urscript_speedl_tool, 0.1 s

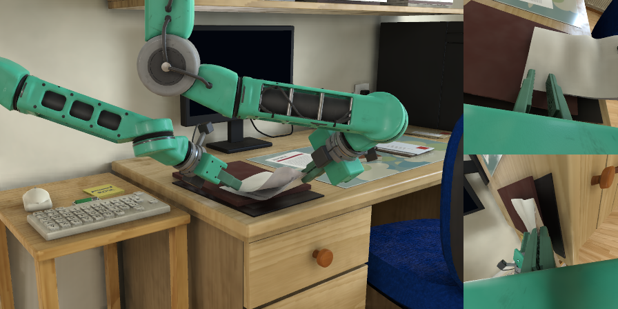R 148 304 1036, -47 64 61, 39 77 -51, 2. L 8 336 1101, 67 55 50, 60 0 -80, 22. Base. Camera 360, 0 23 97, 100 0 0

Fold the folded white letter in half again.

speedl(in_tool([-0.004, 0.025, 0.004, 0.36, 0.00, 0.01]), a=5) # right
rq_move(255) # right
speedl(in_tool([0.000, 0.000, 0.000, 0.00, 0.00, 0.00]), a=5) # left
rq_move(200) # left
set_base([0.000, 0.000, 0.00])
